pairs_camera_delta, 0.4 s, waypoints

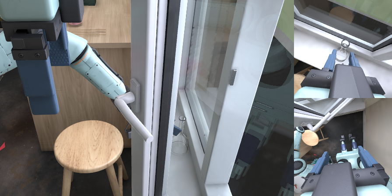R -118 -25 372, -3 80 60, 8 60 -79, 94. L 87 93 994, 68 40 61, 33 58 -75, 42. Camera 1377, 3 -80 -60

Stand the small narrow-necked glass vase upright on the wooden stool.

R: position x=+0 y=+0 z=+0 | L: position x=+36 y=+6 z=+22 rotation rx=+0.0 ry=-0.4 rz=-0.3 grip=+1
